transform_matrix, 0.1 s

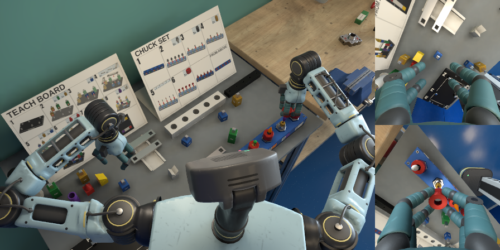R 574 -219 160, 0 0 -100, -100 -4 0, 12, tips 19 -12 131, 19 16 130, -19 15 131, -19 -13 131. L 309 328 190, 0 0 -100, -22 -98 0, 44, tips 18 30 131, 19 -30 131, -19 -31 131, -19 30 131. Base. Camera -194 66 1119, 57 5 -82, 9 -100 0
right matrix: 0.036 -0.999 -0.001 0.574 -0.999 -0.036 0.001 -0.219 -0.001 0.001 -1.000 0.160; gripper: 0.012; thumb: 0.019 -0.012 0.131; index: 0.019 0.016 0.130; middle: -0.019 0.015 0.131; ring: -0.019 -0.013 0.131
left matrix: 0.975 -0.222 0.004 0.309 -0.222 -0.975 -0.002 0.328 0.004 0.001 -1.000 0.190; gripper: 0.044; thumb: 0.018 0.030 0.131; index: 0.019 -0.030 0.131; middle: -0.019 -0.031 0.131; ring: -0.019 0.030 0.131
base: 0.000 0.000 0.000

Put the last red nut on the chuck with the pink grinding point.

right matrix: 0.036 -0.999 -0.002 0.572 -0.999 -0.036 0.001 -0.219 -0.001 0.001 -1.000 0.151; gripper: 0.000; thumb: 0.018 -0.005 0.128; index: 0.021 0.005 0.126; middle: -0.017 0.003 0.126; ring: -0.017 -0.002 0.126
left thumb: 0.019 0.031 0.131
